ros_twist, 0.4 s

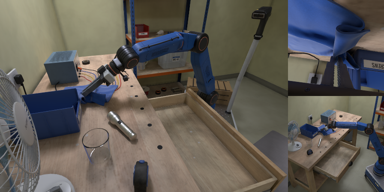R 995 -742 941, 44 -69 -57, 84 54 0, 9. Camera 1539 -273 1324, -81 -25 -53, -28 96 -1

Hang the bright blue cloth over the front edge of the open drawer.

twist: {linear: {x: 0.000, y: -0.002, z: -0.003}, angular: {x: 0.00, y: 0.00, z: 0.00}}
gripper: {position: 0.040}
